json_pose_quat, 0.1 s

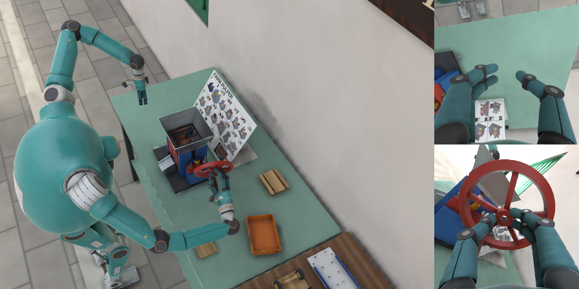R 533 -234 191, 17 95 25, 55 -30 78, 22, tips 0 -26 151, 12 13 148, -12 13 148. L 408 338 173, 0 0 -100, 17 99 0, 30, tips 0 24 145, 12 -22 146, -12 -23 146. Base. Camera 53 -1087 1581, 31 55 -77, 89 -45 4
{"right": {"position": [0.533, -0.234, 0.191], "rotation": [0.181, -0.239, -0.562, -0.771], "gripper": 0.022, "thumb": [0.000, -0.026, 0.151], "index": [0.012, 0.013, 0.148], "middle": [-0.012, 0.013, 0.148]}, "left": {"position": [0.408, 0.338, 0.173], "rotation": [0.001, -0.086, -0.996, 0.001], "gripper": 0.030, "thumb": [0.000, 0.024, 0.145], "index": [0.012, -0.022, 0.146], "middle": [-0.012, -0.023, 0.146]}, "base": [0.000, 0.000, 0.000]}

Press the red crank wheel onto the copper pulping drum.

{"right": {"position": [0.527, -0.239, 0.180], "rotation": [0.216, -0.220, -0.620, -0.721], "gripper": 0.007, "thumb": [0.000, -0.005, 0.146], "index": [0.012, -0.001, 0.142], "middle": [-0.012, 0.000, 0.144]}}
